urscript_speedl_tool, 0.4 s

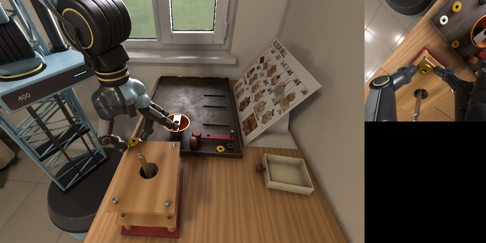R -141 341 320, 0 100 0, 81 0 59, 37, tips 0 -31 176, 30 120 161, 0 29 178, -30 115 165. Camera 1364, -2 66 75, 100 3 0

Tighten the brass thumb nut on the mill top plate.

speedl(in_tool([0.002, 0.000, 0.002, 0.01, 0.00, -1.64]), a=5)
rq_move(193)
set_thumb([0.000, 0.000, 0.000])
set_index([0.000, 0.000, 0.000])
set_middle([0.000, 0.000, 0.000])
set_ring([0.000, 0.011, -0.009])
